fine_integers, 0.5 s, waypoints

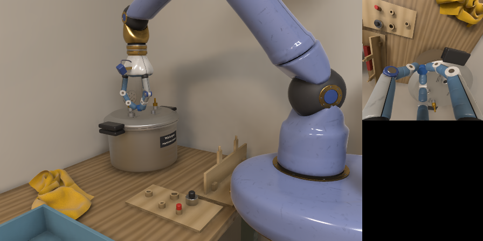R 537 -93 249, 2 0 -100, 86 -51 2, 17, tips 0 -17 146, 14 8 145, -14 9 146. Base. Camera 127 661 413, 33 -91 -25, -94 -34 -3
53701,-9272,24858,27196,15447,249,1689,0,-1671,14576,1365,787,14536,-1416,918,14616,0,0,0

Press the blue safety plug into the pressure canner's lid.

61298,-16763,25445,27141,15425,363,232,0,-395,13921,-66,-9,13709,219,-141,13675,-6,-4,0
